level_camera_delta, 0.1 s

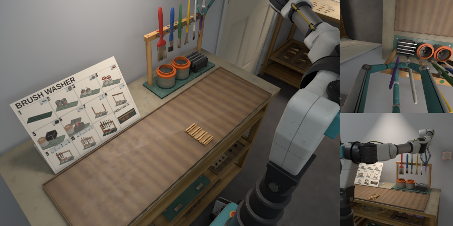R 170 545 1223, -1 98 18, -93 6 -36, 5, tips 0 -10 199, 8 4 199, -7 4 198. Base. Camera 851, 1 72 70, 100 -2 0

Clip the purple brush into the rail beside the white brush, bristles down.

R498500503499500499495t500504499i498498499m506495498 B500500500
